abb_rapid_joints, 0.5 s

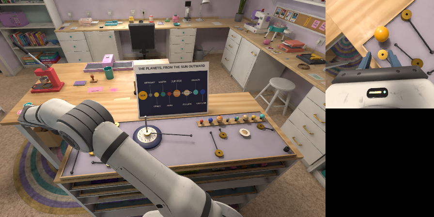R joints -55 55 62 -33 68 -74, 551 502 60, 40 -30 -86, -60 -80 0, 50. Torso joints 520. Base. Camera 6 141 658, 73 -8 -67, -11 -99 0
MoveAbsJ [-54.9,55.1,62.0,-33.0,67.7,-74.4], vmax, fine, tool0;
g_MoveTo 50.0;
Set_torso [520.5];
Set_base [0.0,0.0,0.0];

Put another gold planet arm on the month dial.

MoveAbsJ [-54.7,55.3,65.7,-34.0,64.4,-72.2], vmax, fine, tool0;
g_MoveTo 41.7;
